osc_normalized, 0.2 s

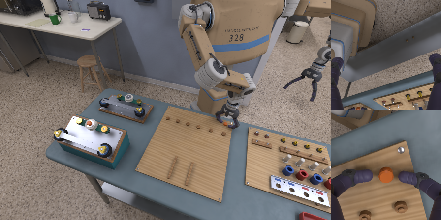R 282 -136 887, 0 0 -100, 91 42 0, 34, tips 0 -26 130, 0 25 130. L 292 342 982, 8 -24 -97, 94 34 0, 126, tips 0 75 146, 0 -74 147. Base. Camera 753 -684 1653, -65 26 -71, 37 93 0

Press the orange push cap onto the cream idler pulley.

[0.000, 0.000, 0.000, 0.000, 0.000, 0.000, 0.65, 0.000, 0.022, 0.000, 0.000, -0.016, -0.001, 0.000, 0.000, 0.000, 0.000, 0.000, 0.000, -1.00, 0.000, 0.000, 0.000, 0.000, 0.000, 0.000, 0.000, 0.000, 0.000]
